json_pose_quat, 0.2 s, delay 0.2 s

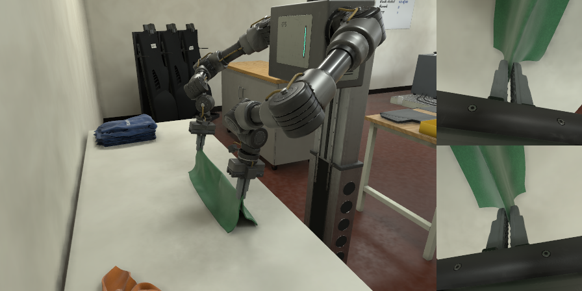R 422 -268 924, 18 0 -98, 98 1 18, 5. L 410 187 926, 18 0 -98, -98 -2 -18, 6. Base. Camera 757 998 1446, -30 -88 -36, -94 33 -2
{"right": {"position": [0.422, -0.268, 0.924], "rotation": [0.061, 0.699, 0.710, 0.064], "gripper": 0.005}, "left": {"position": [0.410, 0.187, 0.926], "rotation": [0.064, -0.711, 0.697, -0.064], "gripper": 0.006}, "base": [0.000, 0.000, 0.000]}

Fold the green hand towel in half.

{"right": {"position": [0.434, -0.268, 0.964], "rotation": [0.109, 0.696, 0.701, 0.108], "gripper": 0.007}, "left": {"position": [0.429, 0.187, 0.966], "rotation": [0.109, -0.701, 0.697, -0.107], "gripper": 0.001}}
